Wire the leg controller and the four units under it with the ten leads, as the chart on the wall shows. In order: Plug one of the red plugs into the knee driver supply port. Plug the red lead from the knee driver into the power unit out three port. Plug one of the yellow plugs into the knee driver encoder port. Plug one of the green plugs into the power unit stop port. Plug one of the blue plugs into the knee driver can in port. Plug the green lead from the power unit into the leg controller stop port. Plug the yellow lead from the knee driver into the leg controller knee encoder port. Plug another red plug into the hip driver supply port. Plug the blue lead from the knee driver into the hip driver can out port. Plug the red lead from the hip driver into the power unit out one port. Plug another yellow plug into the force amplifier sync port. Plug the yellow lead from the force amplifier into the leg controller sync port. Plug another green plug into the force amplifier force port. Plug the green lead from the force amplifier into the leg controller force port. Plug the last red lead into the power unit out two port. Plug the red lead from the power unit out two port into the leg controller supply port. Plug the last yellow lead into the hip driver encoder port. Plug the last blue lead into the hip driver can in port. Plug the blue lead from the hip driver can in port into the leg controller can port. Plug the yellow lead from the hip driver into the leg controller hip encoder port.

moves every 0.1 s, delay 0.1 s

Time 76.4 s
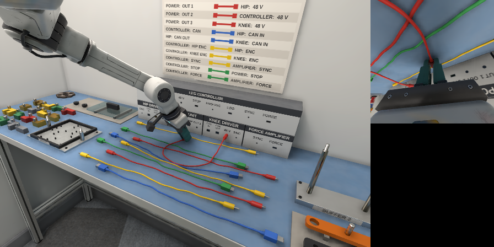C526 R508602420541586530441500580012e423507370

R500493499500496500500
R501488501500493500500
R503486503500488500500
R507489505500483500500
R510492506500481500500
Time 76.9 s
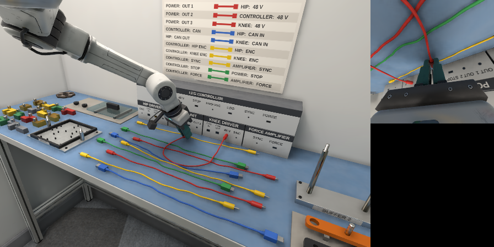C526 R509598420538586534433500574012e423505370

R511496508500481500500e514510505
R510498511500481500500e517510506
R510499511500484500500
R506499509500490501500
R504499507500495501500
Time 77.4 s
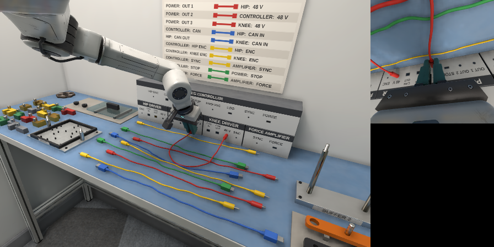C526 R514596425525586544413501549012e429510372

R502500504
hold
hold
R500498499
R501498499
